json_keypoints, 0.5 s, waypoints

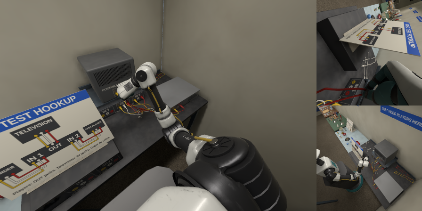R 529 -183 256, 55 3 -84, -6 100 0, 0, tips 15 43 125, 17 52 126, 7 45 63, -10 43 56, -22 42 51. Base. Head -38 45. Camera 68 -53 668, 53 -43 -73, -62 -79 1
{"arm": {"points": [463.4, -187.0, 356.0, 529.6, -193.2, 255.6, 528.4, -173.2, 255.5], "thumb": [15.0, 42.9, 125.4], "index": [16.7, 51.9, 125.8], "middle": [6.6, 45.2, 62.6], "ring": [-10.4, 43.3, 55.7], "little": [-21.8, 41.8, 51.2]}, "base": [0.0, 0.0, 0.000], "head": [-0.667, 0.790]}

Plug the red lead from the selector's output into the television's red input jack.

{"arm": {"points": [451.2, -185.1, 350.1, 517.2, -191.3, 249.6, 516.0, -171.3, 249.5], "thumb": [16.8, 63.0, 117.7], "index": [20.4, 31.3, 116.7], "middle": [6.6, 44.9, 63.2], "ring": [-10.7, 43.7, 55.4], "little": [-21.1, 40.9, 51.6]}, "base": [0.0, -0.1, 0.000]}
